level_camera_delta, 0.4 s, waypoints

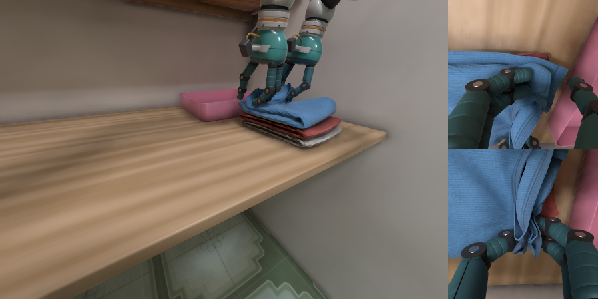R 191 75 485, -20 98 2, -62 -14 77, 3, tips 0 -5 144, 12 15 147, -12 14 146. L 89 76 414, -4 99 14, -62 -14 77, 49, tips 0 68 146, 12 2 141, -12 2 141. Base. Head 2 28. Camera 953, 0 47 88, 100 0 0

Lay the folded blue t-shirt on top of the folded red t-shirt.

R500500500500500500507t500512493i500520505m500520504 L500500500500500500507t500507499i500500499m500500499 B500500500 E500500
